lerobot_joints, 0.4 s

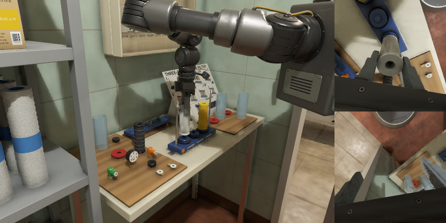R joints 139 24 -85 138 -66 47 -143, 291 -125 423, 0 0 -100, 0 100 0, 110. L joints 110 57 -120 129 -73 0 -122, 398 367 164, 0 0 -100, -98 20 0, 43. Torso joints 755. Base. Camera -445 726 481, 89 -30 -34, -31 -95 1
{"right_j1.pos": 138.9, "right_j2.pos": 23.6, "right_j3.pos": -84.6, "right_j4.pos": 138.2, "right_j5.pos": -66.3, "right_j6.pos": 46.9, "right_j7.pos": -142.6, "right_grip.pos": 100, "left_j1.pos": 110.1, "left_j2.pos": 57.0, "left_j3.pos": -119.8, "left_j4.pos": 129.3, "left_j5.pos": -73.5, "left_j6.pos": 0.5, "left_j7.pos": -121.8, "left_grip.pos": 39, "t1.pos": 754.8, "forward.pos": 0.0, "left.pos": 0.0, "turn_left.pos": 0.0}

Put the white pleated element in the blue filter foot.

{"right_j1.pos": 138.9, "right_j2.pos": 23.6, "right_j3.pos": -84.6, "right_j4.pos": 138.2, "right_j5.pos": -66.3, "right_j6.pos": 46.9, "right_j7.pos": -142.6, "right_grip.pos": 100, "left_j1.pos": 107.8, "left_j2.pos": 56.9, "left_j3.pos": -120.2, "left_j4.pos": 128.4, "left_j5.pos": -72.3, "left_j6.pos": -1.6, "left_j7.pos": -122.6, "left_grip.pos": 32, "t1.pos": 754.8, "forward.pos": 0.0, "left.pos": 0.0, "turn_left.pos": 0.0}
